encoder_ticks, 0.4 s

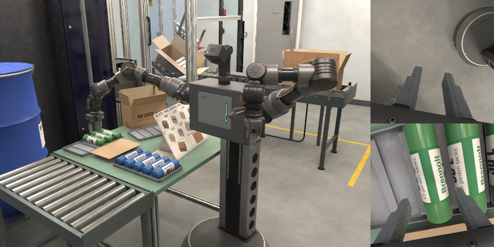R joints -36 115 -13 68 -45 30 -8, 350 -802 107, 2 -11 -99, -99 -12 -1, 62. L joints 155 53 -126 132 -82 39 -65, 361 366 321, 0 0 -100, -70 -71 0, 30. Torso joints 675. Base. Camera 1408 1000 826, -69 -65 -32, -68 73 -2
1642,3352,1897,2816,1534,2394,1954,62,3810,2651,609,3544,1120,2489,1304,30,675,0,0,2048

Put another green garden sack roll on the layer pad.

1523,3324,1963,2800,1595,2367,1981,62,3810,2652,609,3544,1120,2489,1304,30,675,0,0,2048
